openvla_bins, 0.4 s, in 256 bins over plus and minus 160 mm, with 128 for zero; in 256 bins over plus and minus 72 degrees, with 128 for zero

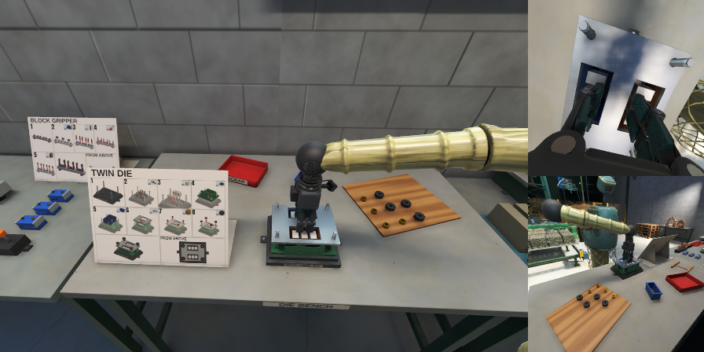R 125 138 715, 1 79 62, -3 62 -79, 49. Base. Camera 659, 0 -79 -62

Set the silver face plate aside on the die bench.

128 128 128 128 127 129 34 128 128 128
